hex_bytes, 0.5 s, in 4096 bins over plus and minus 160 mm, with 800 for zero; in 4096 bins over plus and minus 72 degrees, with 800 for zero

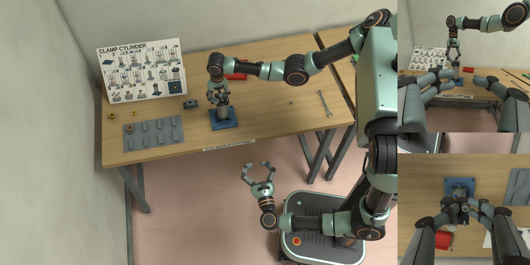R -23 1276 1006, 0 100 1, -98 0 -21, 15, tips 0 -16 145, 12 16 146, -12 15 146. L 112 1237 651, -17 -11 98, 99 0 17, 29, tips 0 24 129, 12 -23 131, -12 -23 131. Base. Camera 2317, -7 84 54, 100 9 0

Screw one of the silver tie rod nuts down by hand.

7F48028007FB7FC7EEF4580083D8018007D57FF8007D2801800800800800800800C52800800800800800800800800800800800800
